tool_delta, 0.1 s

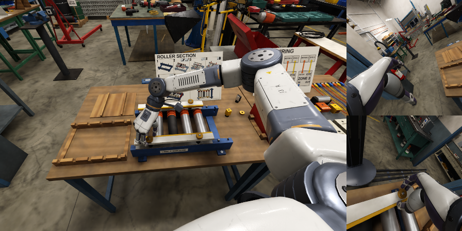R -101 523 365, 0 100 1, -63 0 -78, 39, tips 15 19 124, 24 73 125, 7 73 125, -10 40 66, -21 39 60. L -530 171 88, -19 91 38, 41 42 -81, 96, tips 15 12 123, 21 -106 124, 4 -106 125, -13 -107 122, -28 -104 102. Base. Camera 656, 0 72 69, 100 0 0

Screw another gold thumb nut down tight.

R499501500500500444501t499500500i500500500m500500500r500500500l500500500 L499500500
